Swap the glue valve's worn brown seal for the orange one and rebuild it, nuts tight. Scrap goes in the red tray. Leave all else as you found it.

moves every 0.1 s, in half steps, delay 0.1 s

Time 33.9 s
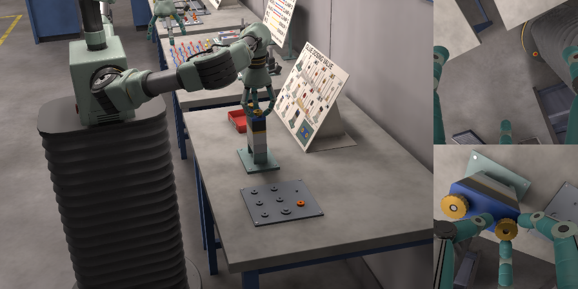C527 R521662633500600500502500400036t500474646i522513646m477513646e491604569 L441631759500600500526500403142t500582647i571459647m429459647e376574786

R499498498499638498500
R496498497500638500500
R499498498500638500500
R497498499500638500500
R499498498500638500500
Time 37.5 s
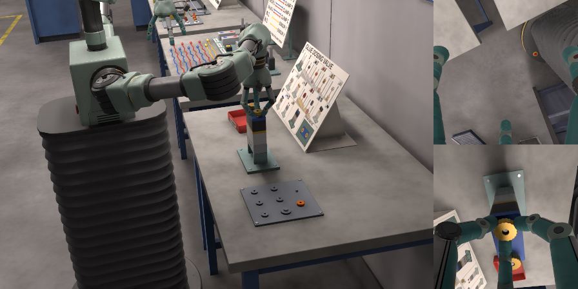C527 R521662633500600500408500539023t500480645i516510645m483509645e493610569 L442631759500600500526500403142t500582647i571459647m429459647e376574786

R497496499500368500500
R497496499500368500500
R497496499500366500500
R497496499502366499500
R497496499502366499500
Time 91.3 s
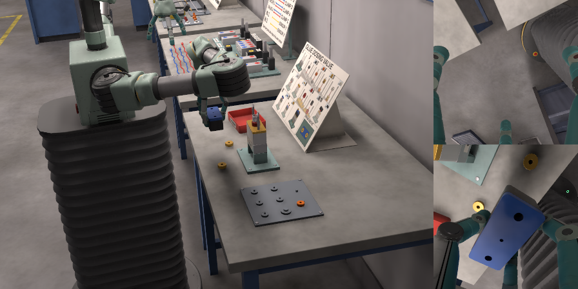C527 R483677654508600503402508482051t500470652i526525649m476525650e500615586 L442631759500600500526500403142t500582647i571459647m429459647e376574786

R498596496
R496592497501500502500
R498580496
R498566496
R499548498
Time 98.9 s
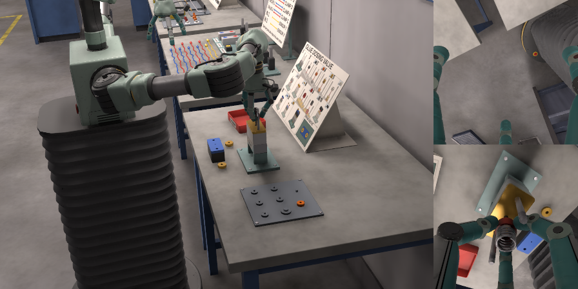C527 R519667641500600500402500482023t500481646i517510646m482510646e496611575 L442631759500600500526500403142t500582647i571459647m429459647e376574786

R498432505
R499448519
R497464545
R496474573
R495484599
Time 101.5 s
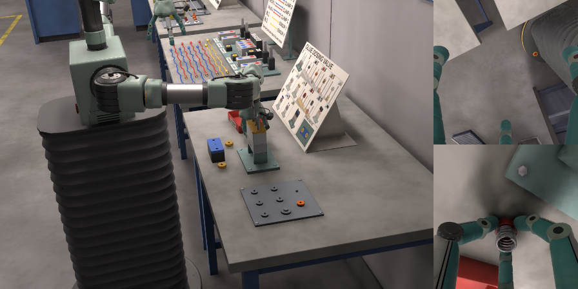C527 R518708677500600500402500482023t500481646i517511646m482510646e504636609 L441631759500600500526500403142t500582647i571459647m429459647e376574786

R498470496t500498500i502501500m498501500
R499440498t500497500i503502500m497501500
R499412498t500496500i503502500m497502500
R499386498t500487500i510506500m489506500
R496372497501500497500t500483501i514507501m487508501
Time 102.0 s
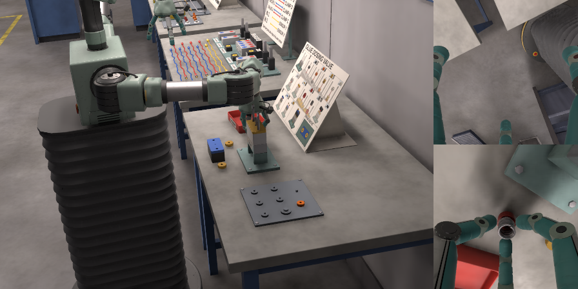C527 R518700677500600500402500482031t500478646i520512646m479512646e504631608 L442631759500600500526500403142t500582647i571459647m429459647e376574786

R498366496500500496500
R498364496502500495500
R497366486502500495500t500497500i504502500
R496370472502500495500i502501500
R494388444501500493500m499500500
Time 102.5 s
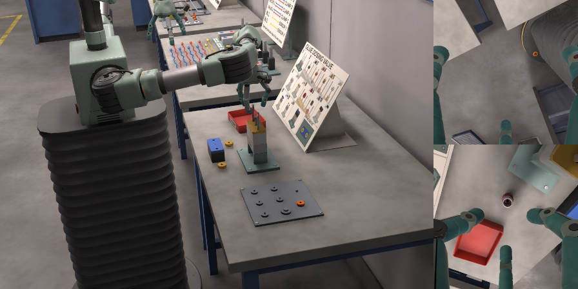C527 R518672677504600501402504482062t500461647i533519647m467520647e503612607 L441631759500600500526500403142t500582647i571459647m429459647e376574786

R495408416
R494440389502500495500
R494466376502500495500
R493486374
R492494386500500496500
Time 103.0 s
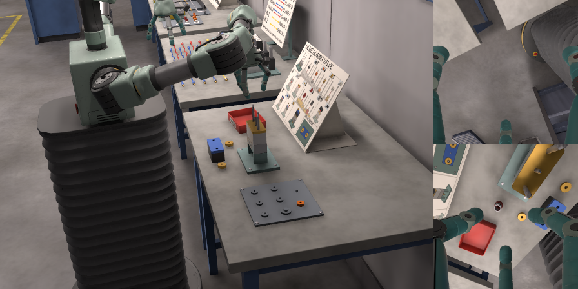C527 R517654659508600502402509482063t500460647i534520647m466520647e498601589 L441631759500600500526500403142t500582647i571459647m429459647e376574786

R494498414
R496498443
R498498471
R498498488
hold
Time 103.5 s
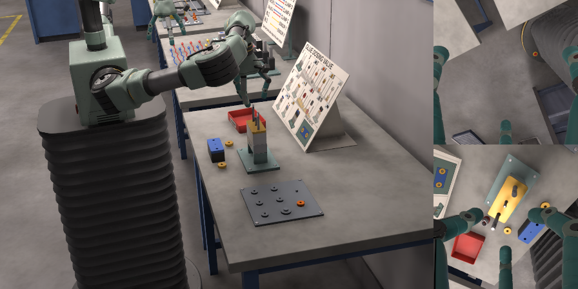C527 R516654641511599502402511482063t500460647i534520647m466520647e492602572 L441631759500600500526500403142t500582647i571459647m429459647e376574786

hold
hold
R497508499t500492500i507504500m493504500
R497522499t500484500i514508500m486509500
R499550498t500485500i514508500m486508500
R498574496
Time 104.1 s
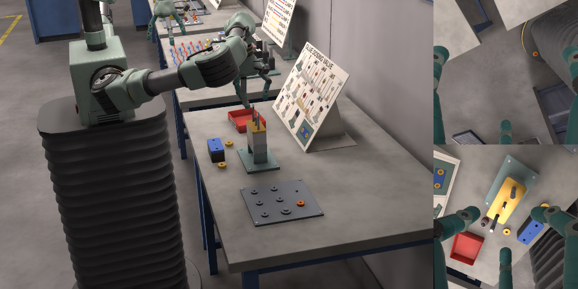C527 R516655641510599502402511482077t500452647i540523647m460523647e492603572 L441631759500600500526500403142t500582647i571459647m429459647e376574786

R498598496
R499606498
R502598499
R503580501
R504556500
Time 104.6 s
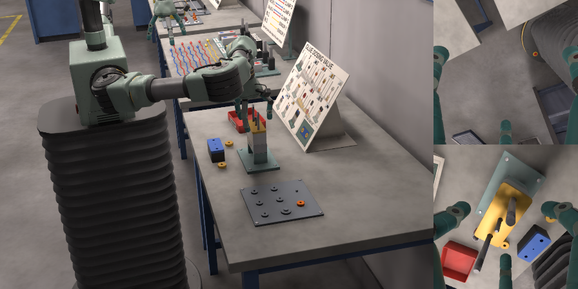C527 R517675641510599502402510482097t500444647i549528647m451528647e495614571 L442631759500600500526500403142t500582647i571459647m429459647e376574786

R504536500
R504518500
hold
hold
hold
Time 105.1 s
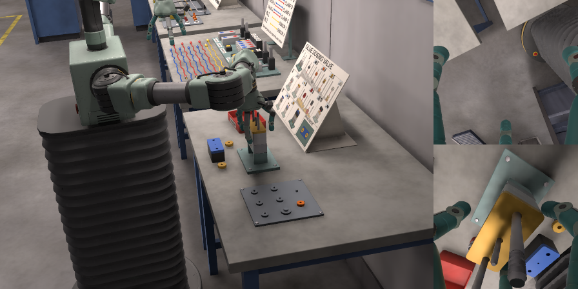C527 R518684641510599502402510482097t500444647i549528647m451528647e496620572 L441631759500600500526500403142t500582647i571459647m429459647e376574786

Rt500513500i491495500m508495500
Rt500529501i481489501m519489501
Ri482489501m519489501
Rt500525499i483489500m518490500
Rt500526496i483487498m518488498
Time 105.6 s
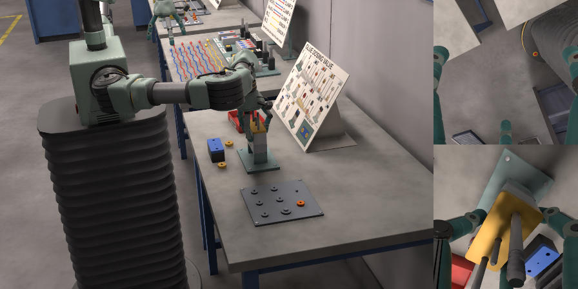C527 R518684641510599502402510482063t500465649i535523648m465523648e496620572 L441631759500600500526500403142t500582647i571459647m429459647e376574786

Rt500528494i484485497m516485497
Rt500527493i489485497m511485497
Ri492484498m507484498
R496502497i494484498m505484498
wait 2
R496494497
R496484497
R496464497
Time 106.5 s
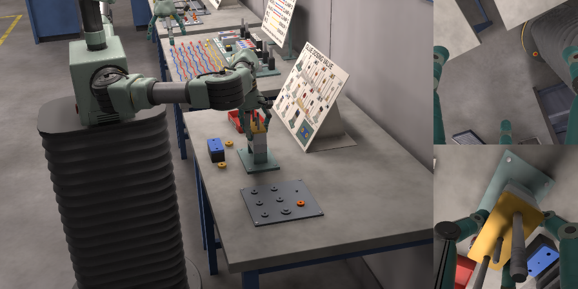C527 R518683641510599502402511482057t500468651i531524650m470524650e496619572 L442631759500600500526500403142t500582647i571459647m429459647e376574786

R497442499
R497420499
R497408499
R497406499
R497408499
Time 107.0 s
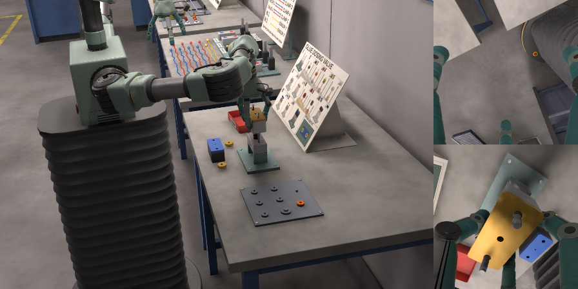C527 R518671641510599502402510482057t500468651i531524650m470524650e495613572 L441631759500600500526500403142t500582647i571459647m429459647e376574786

R497422499
R497438499
R497456499
R497468499
R499472498
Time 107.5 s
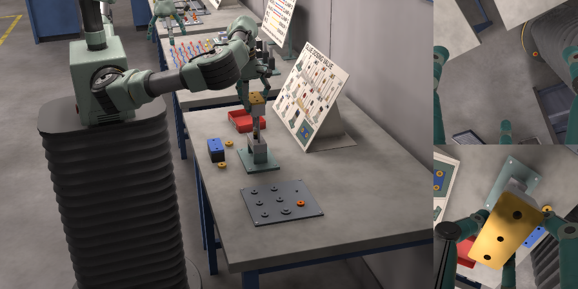C527 R518657641510599502402510482057t500468651i531524650m470524650e493604572 L442631759500600500526500403142t500582647i571459647m429459647e376574786

R496474497
R496472497
R497472499
R497478499
R497486499
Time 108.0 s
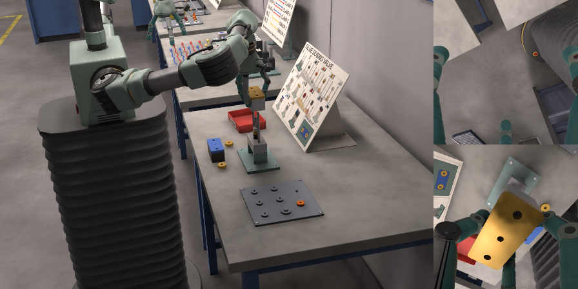C527 R518653641510599502402510482057t500468651i531524650m470524650e492602573 L442631759500600500526500403142t500582647i571459647m429459647e376574786

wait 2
R495488496
R492482490
R483476477
R473476463
R462478443
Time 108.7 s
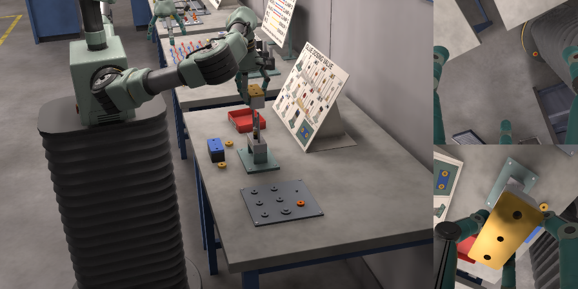C527 R517651640510599502402510482057t500468651i531524650m470524650e491600572 L442631759500600500526500403142t500582647i571459647m429459647e376574786

R452482428
R446490418
R444496414
R447512420
R451526427
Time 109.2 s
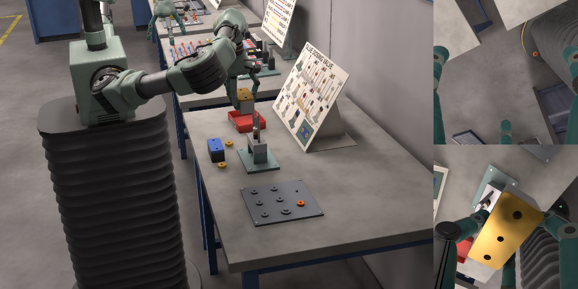C527 R508649625511599502402511482057t500468651i531524650m470524650e483601557 L441631759500600500526500403142t500582647i571459647m429459647e376574786

R457548439
R463566449
R472582461
R479590470
R486594483
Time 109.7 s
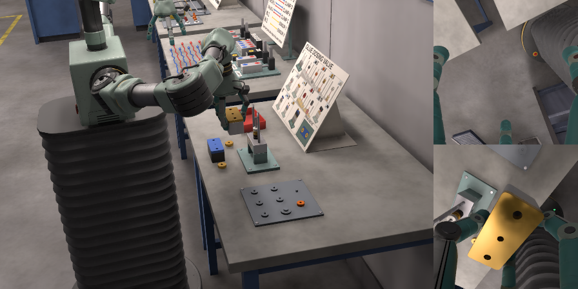C527 R499661612510599502402511482057t500468651i531524650m470524650e475610544 L442631759500600500526500403142t500582647i571459647m429459647e376574786

R490594490
R493596495
R495594498
R497594499e507542501
R497590499e508538507
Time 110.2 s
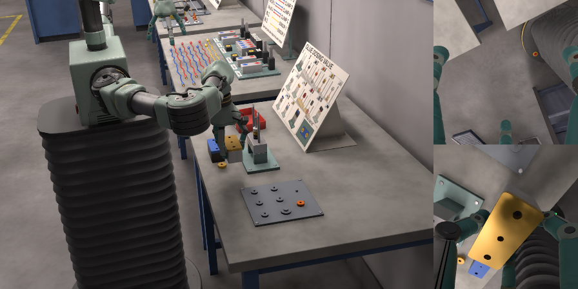C527 R497683609510599502402510482056t500468651i531524650m470524650e474622540 L442631759500600500526500403142t500582647i571459647m429459647e376574786

R497580499e508532507
R496566500e506532503
R496544500e506522506
R497530499e505514504
R497520499
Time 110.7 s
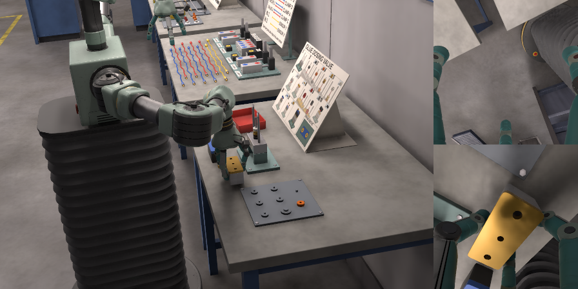C527 R497701609510599502402510482056t500468651i531524650m470524650e475629541 L442631759500600500526500403142t500582647i571459647m429459647e376574786

R498512501
hold
hold
hold
R498502501t500520494i493492498m506492498
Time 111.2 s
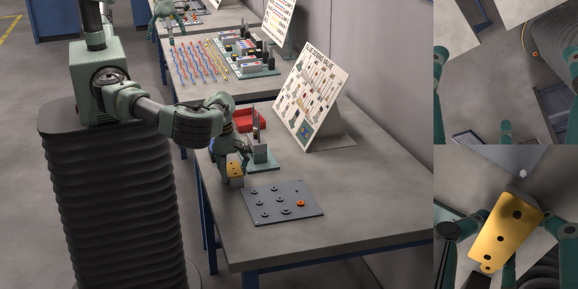C527 R497704609510599502402510482056t500468651i531524650m471524650e475631541 L442631759500600500526500403142t500582647i571459647m429459647e376574786

R496502500t500507499i498496500m501496500
R493502499t500499500i501500500m499500500
R490500499t500497500i502500500m497500500
R487496498t500497499i504501500m496501500
R487488498t500497499i505502500m495502500
R490480499t500491496i508501498m492501498
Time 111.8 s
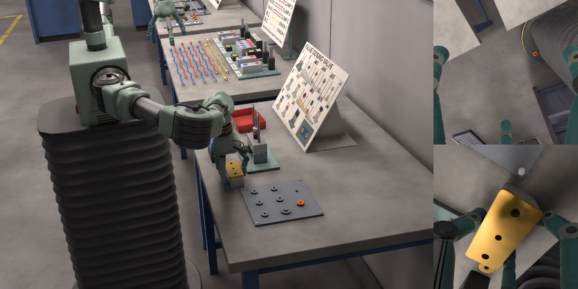C527 R496704609510599502402511482064t500463651i533526650m468526650e475631541 L442631759500600500526500403142t500582647i571459647m429459647e376574786

R495474498t500486494i512502497m488502497
R497458499t500480493i516505497m483504497
R499442498t500485497i515506498m485505498
R500430500t500493500i508503499m492502499
R497430499t500500502i501499500m499500500
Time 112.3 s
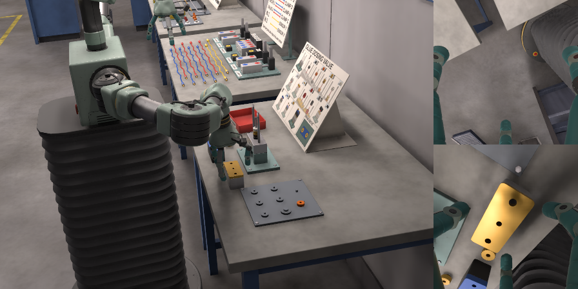C527 R496696609510599502402511482101t500442645i551531647m450530646e474628540 L441631759500600500526500403142t500582647i571459647m429459647e376574786

R497444499i498498500
R497460499
Ri498499500m501499500
R498490501i499499500
R498496501
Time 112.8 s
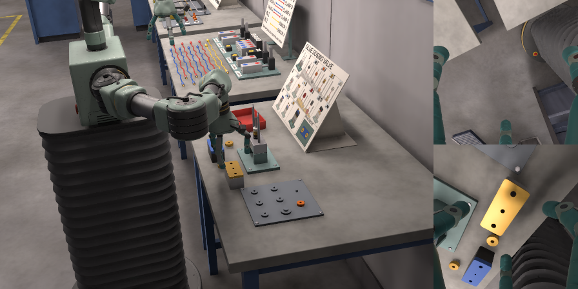C527 R496687609510599502402511482099t500443647i550529647m450529647e473624540 L441631759500600500526500403142t500582647i571459647m429459647e376574786

hold
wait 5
R498498501
hold
hold
R497486499t500508500i493496500m507496500
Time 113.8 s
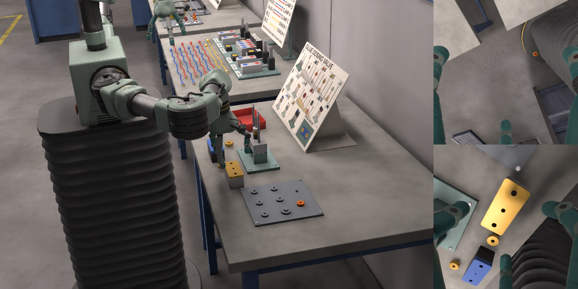C527 R496687609510599502402510482099t500442647i550529647m451529646e473623540 L442631759500600500526500403142t500582647i571459647m429459647e376574786

R497472499t500511500i490494500m511494500
R501444502499500503500t500510500i490494500m510494500
R503420505t500506500i490494500m510494500
R509396513498500505500t500511500i490494500m510494500e513446520
R514384522498500505500t500511500i490494500m510494500e519436531
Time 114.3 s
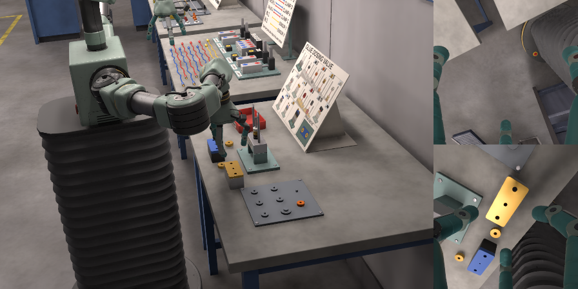C527 R496677610509600502402509482072t500454647i537522647m463521647e473620541 L442631759500600500526500403142t500582647i571459647m429459647e376574786

R526384538498500505500t500512500i490494500m510494500e531430549
R537398555499500507500t500512500i489494500m510494500e543434566
R552424574499500507500t500504499i495497499m505497499
R564450588499500507500t500517494i479488491m521488491
R570478598498500505500t500503500i498499500m502499500
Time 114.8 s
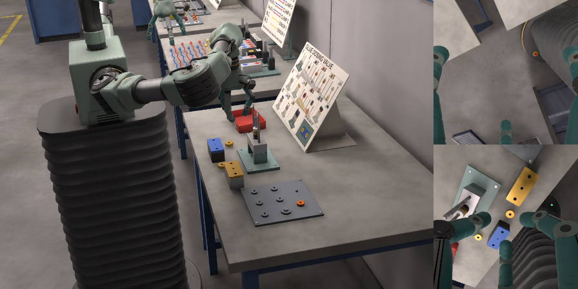C527 R504656620504600501402504482040t500471646i524514646m476514646e480606551 L441631759500600500526500403142t500582647i571459647m429459647e376574786

R571494600498500505500t500515495i483490492m517490492
R562508589t500496503i507504504m493504504
R551518572499500503500
R531532544
R514544522
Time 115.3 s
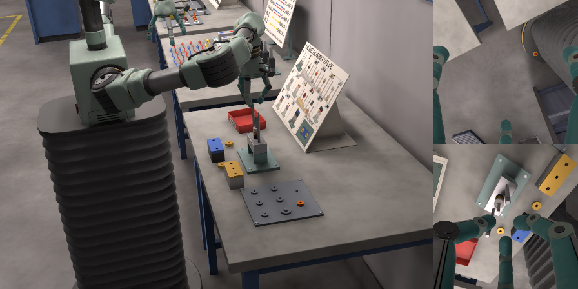C527 R518656640500600499402500482029t500476646i519511646m481511646e493603573 L442631759500600500526500403142t500582647i571459647m429459647e376574786

R505566504
R499584498
R498592496
R498584496
R499564498
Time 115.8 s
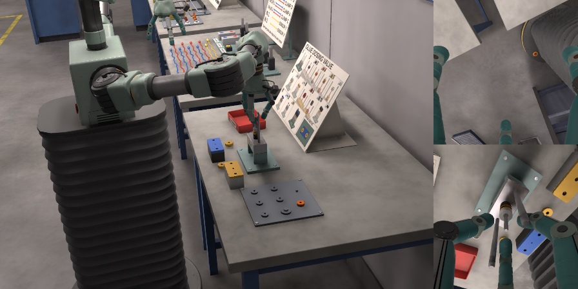C527 R519672642500600499402500482034t500475647i522512647m479512646e496611575 L441631759500600500526500403142t500582647i571459647m429459647e376574786

R497544499
R497522499
R496508497
hold
hold
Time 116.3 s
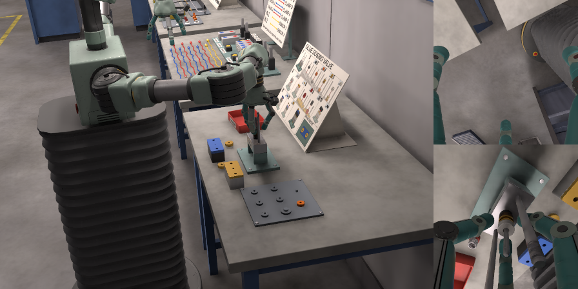C527 R519680642500600500402500482034t500475647i522512647m479512646e497617575 L441631759500600500526500403142t500582647i571459647m429459647e376574786

hold
Rt500504500i496498500m503498500
Rt500510500i491495500m504498500
Rt500505500i496497500m504498500
Rt500505500i495497500m504498500
Rt500503500i497498500m504497500
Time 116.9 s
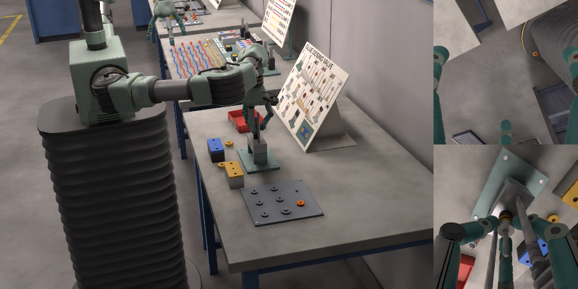C527 R519680642500600500402500482022t500481647i516509647m482510647e497617575 L442631759500600500526500403142t500582647i571459647m429459647e376574786

Rm504497500
Rt500503498i496498497m503498498
Rt500505497i493496496m505498497
R497496499t500503498i496498497m503499498
R497486499t500504498i495497498m504498498
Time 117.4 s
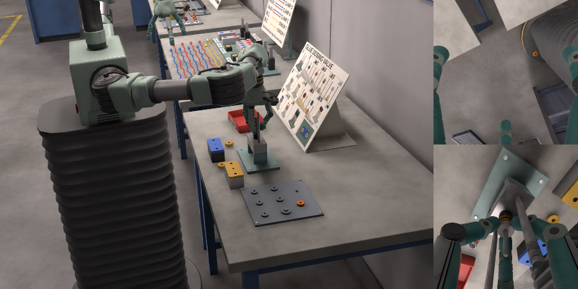C527 R519680642500600500402500482018t500483646i514508646m485509646e497617575 L442631759500600500526500403142t500582647i571459647m429459647e376574786

R497472499i494497497m505497497
R497446499
R497424499i494496497
R497406499m505498498
R499402498
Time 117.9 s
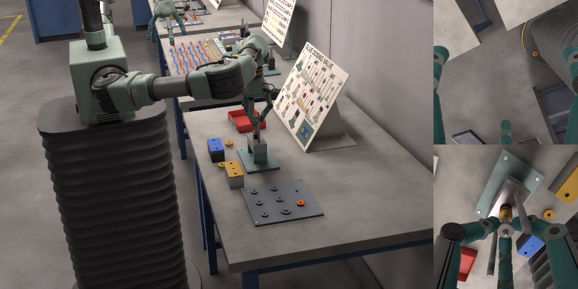C527 R519671642500600500402500482018t500483646i514508646m485508645e496613575 L442631759500600500526500403142t500582647i571459647m429459647e376574786

R500416496
R500434488
R505456463
R510468435
R517480402
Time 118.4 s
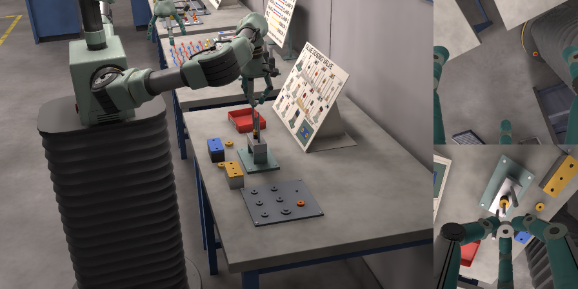C527 R520656639500600500402500482018t500483646i514508646m485508646e494603575 L441631759500600500526500403142t500582647i571459647m429459647e376574786

R518488383
R521492372
R521496372
R520502375
R520512382
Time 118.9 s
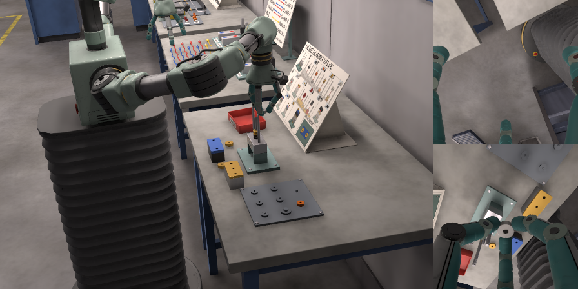C527 R524654613500600500402500482018t500483646i514508646m485508646e485603558 L441631759500600500526500403142t500582647i571459647m429459647e376574786

R517528395
R514544410
R511558432
R507568451
R502570471
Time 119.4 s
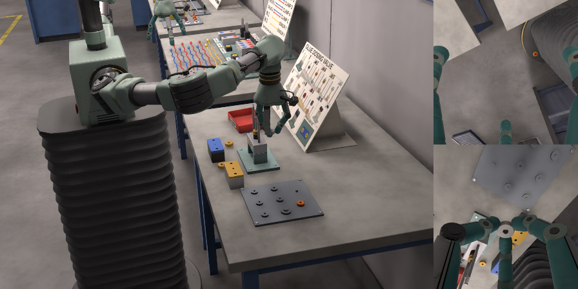C527 R528662593500600500402500482018t500483646i514508646m485508646e477609546 L442631759500600500526500403142t500582647i571459647m429459647e376574786

R500568484
R499564494
R499564498
R497562499
R497562499
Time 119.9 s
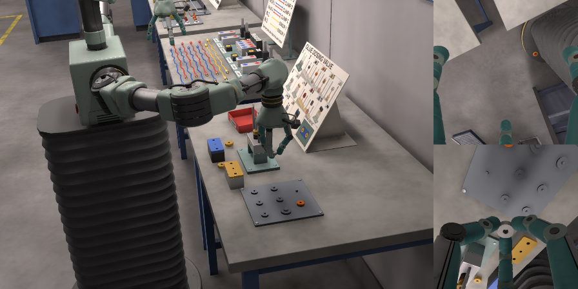C527 R529678590500600500402500482018t500483646i514508646m485508646e476616543 L442631759500600500526500403142t500582647i571459647m429459647e376574786

R497562499
R498560501
R496550502
R496538502
R497522499
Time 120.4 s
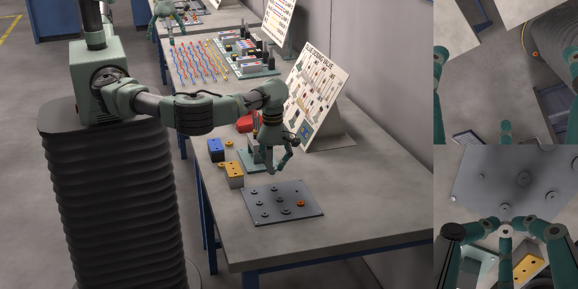C527 R529691590500600500402500482018t500483646i514508646m485508646e477623543 L442631759500600500526500403142t500582647i571459647m429459647e376574786

R497508499
hold
hold
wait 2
R498508501
R498518501
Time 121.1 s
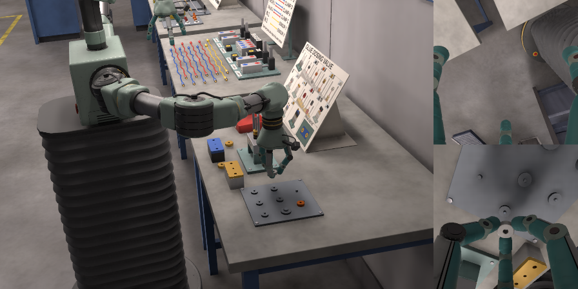C527 R529693590500600500402500482018t500483646i514508646m485508646e477624543 L442631759500600500526500403142t500582647i571459647m429459647e376574786

R498538501
R498550501t500505498i495495497
R498550501
R498540501e507512508
R498528501
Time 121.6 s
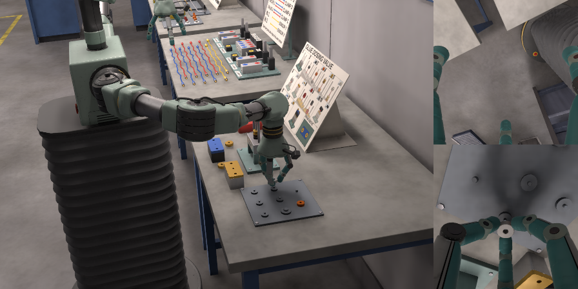C527 R529701590500600500402500482018t500483646i515508646m485509646e478627544 L442631759500600500526500403142t500582647i571459647m429459647e376574786

R498518501
R498508501
R497502499
hold
hold
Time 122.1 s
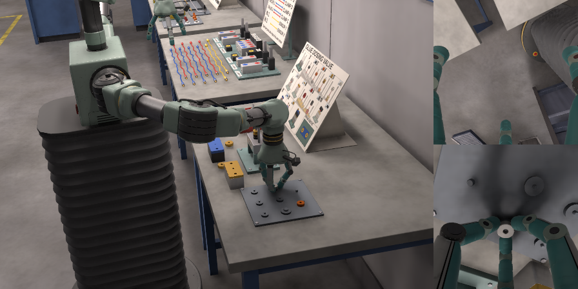C527 R529706590500600500402500482018t500483646i515508646m485509646e478629544 L442631759500600500526500403142t500582647i571459647m429459647e376574786

Rt500504499i496497499m503498499
R497494499t500501500i499499500m501499500
R498484501t500499500i501500500m499500500
R498468501t500498500i502501500m498501500
R498438501t500497499i503502499m497502499
R497410499t500496500i504502500m496502500
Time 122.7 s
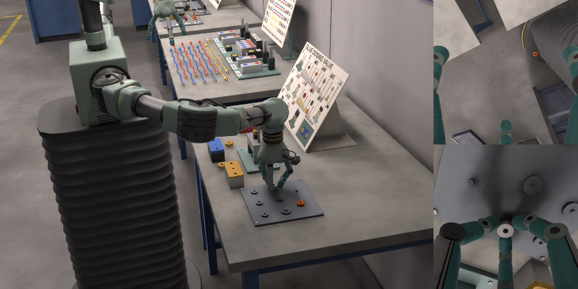C527 R529704590500600500402500482021t500482647i516509647m484509646e478628544 L442631759500600500526500403142t500582647i571459647m429459647e376574786

R498382501t500495500i505503500m496502500
R497368504t500496500m497502501
R495362512t500497500
R494364522i501501500
R489370542
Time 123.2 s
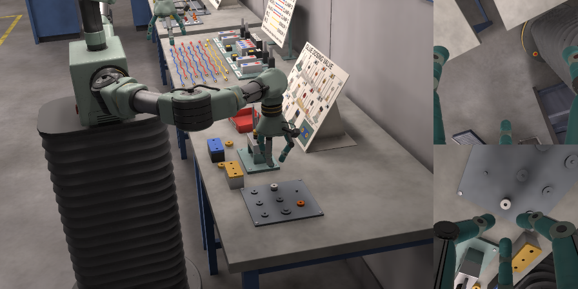C527 R529680591500600500402500482032t500476646i521512646m479512646e476618543 L441631759500600500526500403142t500582647i571459647m429459647e376574786

R487380564
R481402590
R477426608e538446566
R474456624
R474478631
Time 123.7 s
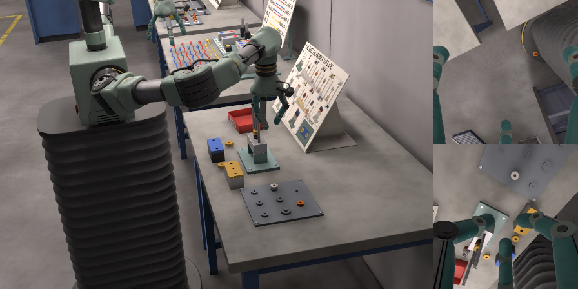C527 R526656605500600500402500482033t500475646i522512646m479512646e481606552 L442631759500600500526500403142t500582647i571459647m429459647e376574785

R473496633
R474504631
R477512615
R480520593
R486532558
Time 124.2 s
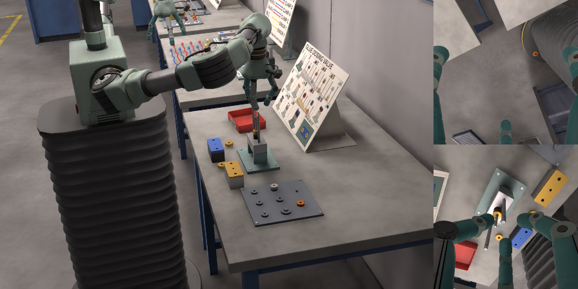C527 R521655634500600499402500482033t500475646i522512646m479512646e491602570 L442631759500600500526500403142t500582647i571459647m429459647e376574786

R490544528
R497572506
R499594498
R498604496
R499596498
